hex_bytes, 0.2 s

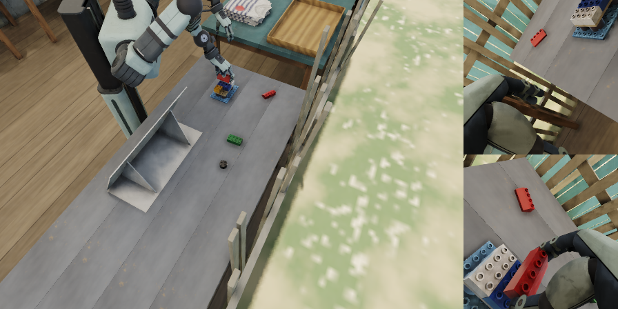R -29 845 944, 0 100 0, 89 0 -46, 58, tips 13 6 105, 20 78 107, 6 76 105, -8 36 47. L -35 819 1217, 0 100 0, -74 0 67, 78, tips 13 6 104, 20 -84 106, 5 -85 105, -8 -34 55. Base. Camera 945, 1 86 52, 100 -1 0

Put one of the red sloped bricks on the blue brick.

7DD7F18D6800800800774800800800800800800800800800800800800800800800800800800054800800800800800800800800800800800800800800800
